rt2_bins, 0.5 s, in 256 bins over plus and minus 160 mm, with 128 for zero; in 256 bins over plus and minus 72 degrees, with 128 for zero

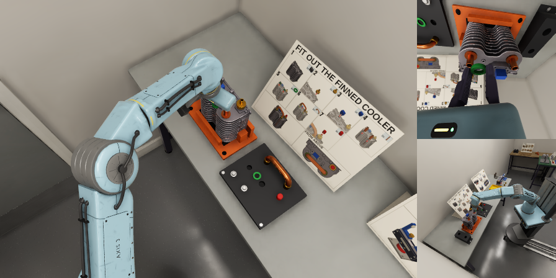R 721 2 245, 19 -9 -98, 33 94 -2, 26. Base. Camera 233 -139 1081, 40 12 -91, 30 -95 0

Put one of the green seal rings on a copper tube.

0 178 160 125 128 124 99 254 128 128 128
